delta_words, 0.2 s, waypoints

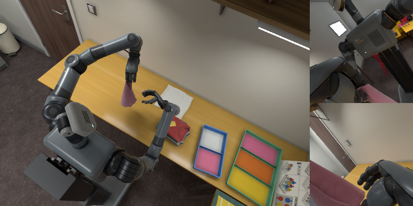R 42 1013 626, -95 30 1, 1 0 100, 46, tips 17 15 123, 26 78 125, 6 78 125, -15 78 121. L -56 847 640, -2 97 -24, 6 24 97, 0, tips 15 -41 122, 24 -52 123, 6 -50 125, -13 -48 121. Base. Camera 2115, 10 86 50, 99 -11 0

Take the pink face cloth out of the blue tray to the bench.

R left 18 up 7 near 1 ccw 3 tipright 3t501499500i500501500m500500500r500500500 L tipaway 0t507467481i498518490m500513494r500500500 B500500500
